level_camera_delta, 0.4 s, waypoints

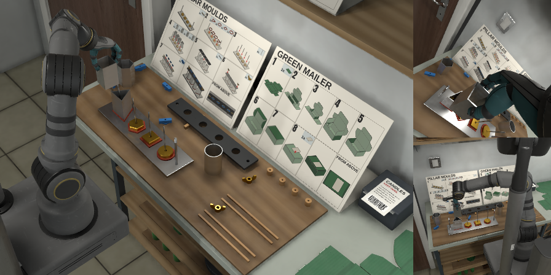R -279 1102 1386, 0 100 2, 80 -1 59, 41, tips 13 11 105, 20 65 105, 6 65 105. Base. Camera 1349, 1 71 70, 100 -1 0

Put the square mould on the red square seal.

R592484430498506500485t501511499i499494499m500495499 B500500500
